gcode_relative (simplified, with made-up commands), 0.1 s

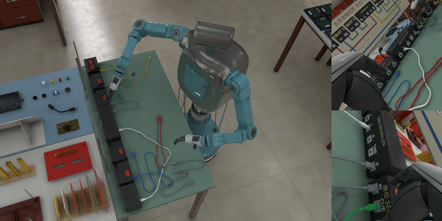R 503 -363 88, 12 -18 -98, 89 45 3, 66, tips 15 -9 124, 15 101 125, 6 43 75. L 422 254 183, 19 -23 -96, -61 73 -29, 96, tips 15 12 123, 21 -106 124, 4 -106 125. Base. Camera 1081 760 1795, -37 -39 -84, -77 64 4

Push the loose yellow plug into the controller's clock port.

T1 G91 G1 X-15.5 Y-0.8 Z-0.4 A-0.9 B-0.4 C-5.9 S52.2
T1 M100 (thumb) 0.0 1.9 -0.7
T1 M100 (index) -0.3 -4.0 -2.6
